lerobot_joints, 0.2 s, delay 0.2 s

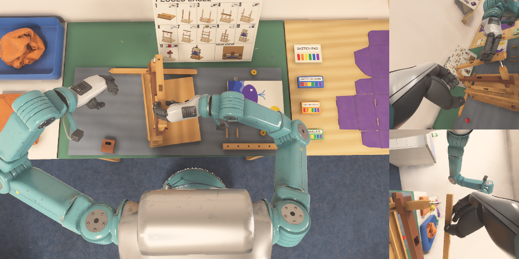R joints 62 20 -49 120 75 -53 -44, 397 99 353, 45 62 -65, -46 78 43, 19, tips 16 28 124, 24 67 126, 6 57 123. L joints 79 67 -31 124 96 -90 20, 405 255 413, 5 -7 -100, -81 58 -8, 32, tips 15 -23 124, 24 -71 125, 7 -70 126. Torso joints 330. Base. Camera 178 5 1154, 18 -1 -98, 0 -100 0
{"right_j1.pos": 62.0, "right_j2.pos": 19.6, "right_j3.pos": -49.2, "right_j4.pos": 119.9, "right_j5.pos": 74.7, "right_j6.pos": -52.5, "right_j7.pos": -43.8, "right_grip.pos": 20, "right_thumb_x.pos": 16.1, "right_thumb_y.pos": 28.0, "right_thumb_z.pos": 124.5, "right_index_x.pos": 23.8, "right_index_y.pos": 66.9, "right_index_z.pos": 126.2, "right_middle_x.pos": 6.3, "right_middle_y.pos": 57.3, "right_middle_z.pos": 122.7, "left_j1.pos": 79.4, "left_j2.pos": 66.6, "left_j3.pos": -31.3, "left_j4.pos": 123.5, "left_j5.pos": 95.7, "left_j6.pos": -89.9, "left_j7.pos": 20.0, "left_grip.pos": 34, "left_thumb_x.pos": 15.5, "left_thumb_y.pos": -23.3, "left_thumb_z.pos": 124.4, "left_index_x.pos": 23.7, "left_index_y.pos": -70.9, "left_index_z.pos": 125.4, "left_middle_x.pos": 6.8, "left_middle_y.pos": -70.5, "left_middle_z.pos": 125.7, "t1.pos": 330.2, "forward.pos": 0.0, "left.pos": 0.0, "turn_left.pos": 0.0}

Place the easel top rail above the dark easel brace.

{"right_j1.pos": 62.0, "right_j2.pos": 19.5, "right_j3.pos": -49.2, "right_j4.pos": 119.6, "right_j5.pos": 75.6, "right_j6.pos": -52.3, "right_j7.pos": -45.0, "right_grip.pos": 4, "right_thumb_x.pos": 11.2, "right_thumb_y.pos": 42.2, "right_thumb_z.pos": 120.8, "right_index_x.pos": 22.5, "right_index_y.pos": 53.9, "right_index_z.pos": 122.2, "right_middle_x.pos": 6.3, "right_middle_y.pos": 57.6, "right_middle_z.pos": 122.9, "left_j1.pos": 83.3, "left_j2.pos": 51.3, "left_j3.pos": -36.1, "left_j4.pos": 114.1, "left_j5.pos": 96.5, "left_j6.pos": -91.4, "left_j7.pos": 9.9, "left_grip.pos": 39, "left_thumb_x.pos": 15.5, "left_thumb_y.pos": -20.7, "left_thumb_z.pos": 124.4, "left_index_x.pos": 23.7, "left_index_y.pos": -73.6, "left_index_z.pos": 125.4, "left_middle_x.pos": 6.8, "left_middle_y.pos": -73.0, "left_middle_z.pos": 125.7, "t1.pos": 330.2, "forward.pos": 0.0, "left.pos": 0.0, "turn_left.pos": 0.0}
